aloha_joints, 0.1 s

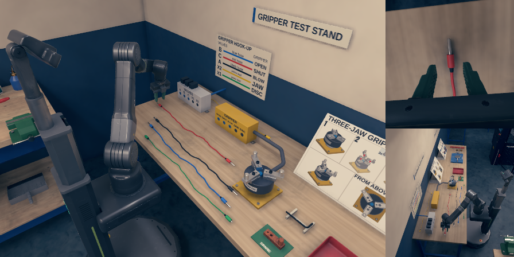R joints -47 43 69 10 59 -47, 494 418 921, 0 21 -98, 100 -1 0, 40. Torso joints 405. Base. Camera -210 -913 1764, 47 66 -59, 81 -59 -2
[-0.820, 0.751, 1.209, 0.167, 1.034, -0.814, 0.37, 0.405, 0.000, 0.000, 0.000]

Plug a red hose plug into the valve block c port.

[-0.820, 0.766, 1.213, 0.168, 1.016, -0.818, 0.28, 0.405, 0.000, 0.000, 0.001]
